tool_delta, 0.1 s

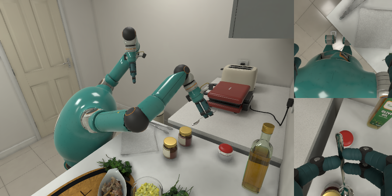R 263 410 650, 52 81 -25, -32 -8 -94, 2, tips 0 -12 130, 12 7 130, -12 7 130. L -98 293 926, 0 100 0, 10 0 -99, 126, tips 0 75 145, 12 -74 147, -12 -74 147. Camera 614, -3 43 90, 100 7 0

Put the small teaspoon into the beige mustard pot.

R509552503496509505498t500503498i500498499m500499499 L500500500
